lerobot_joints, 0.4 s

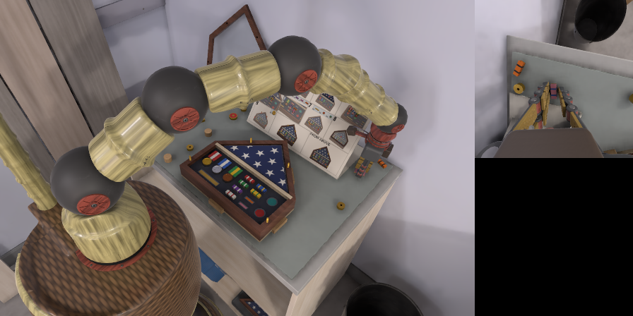R joints 26 55 22 54 12 43 45, 751 -300 36, 15 9 -98, -97 -17 -16, 21. Torso joints 338. Base. Camera -77 -467 909, 51 44 -74, 65 -76 0
{"j1.pos": 25.7, "j2.pos": 55.0, "j3.pos": 22.1, "j4.pos": 54.4, "j5.pos": 12.4, "j6.pos": 43.5, "j7.pos": 45.3, "grip.pos": 16, "t1.pos": 337.7, "forward.pos": 0.0, "left.pos": 0.0, "turn_left.pos": 0.0}

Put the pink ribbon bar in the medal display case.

{"j1.pos": 25.7, "j2.pos": 55.0, "j3.pos": 22.1, "j4.pos": 54.4, "j5.pos": 12.4, "j6.pos": 43.6, "j7.pos": 45.3, "grip.pos": 6, "t1.pos": 337.7, "forward.pos": -0.1, "left.pos": -0.3, "turn_left.pos": 0.0}
